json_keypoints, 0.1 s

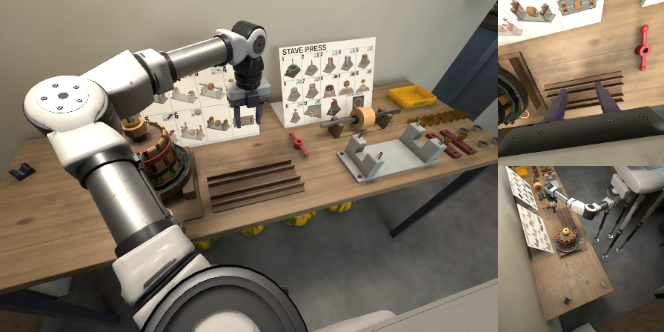R 745 -155 1019, 0 0 -100, 3 -100 0, 52. Base. Camera 245 -20 1418, 63 -17 -76, -26 -96 0
{"arm": {"points": [745.1, -155.7, 1138.6, 743.9, -119.6, 1018.7, 746.3, -191.2, 1018.5]}, "base": [0.0, 0.0, 0.000]}

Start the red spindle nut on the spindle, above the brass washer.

{"arm": {"points": [748.3, -211.9, 1109.4, 747.2, -175.9, 989.4, 749.9, -247.5, 989.3]}}
